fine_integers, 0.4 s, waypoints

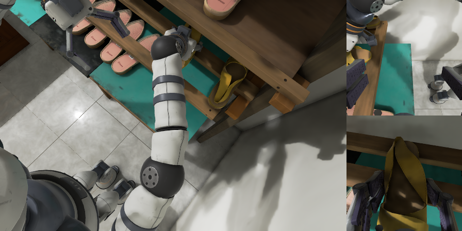R 662 33 191, 72 16 -67, 22 -98 -1, 71. L 425 127 288, 0 -79 -61, -100 0 0, 120. Camera 296 -158 726, 24 11 -96, 64 -76 7
66191,3326,19143,-27749,-3020,-12246,7098,42541,12658,28769,16778,-16720,8256,12000

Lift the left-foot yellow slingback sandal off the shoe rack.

66204,3317,20611,-27774,-3043,-12248,6142,42542,12662,28768,16778,-16721,8256,12000
